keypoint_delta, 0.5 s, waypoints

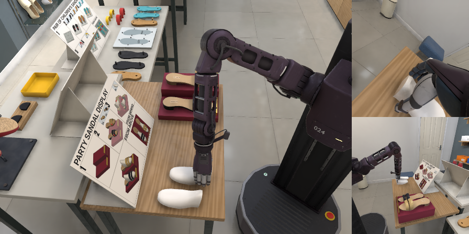R 73 871 513, 5 98 17, -10 18 -98, 66, tips 13 0 105, 17 78 105, 4 79 105, -11 79 102, -23 80 90. Base. Camera 916, -3 74 67, 100 5 0

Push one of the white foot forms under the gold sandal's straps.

R500512500495507458504492540t500520500i500480500m500481500r500478500l500481502 B500500500
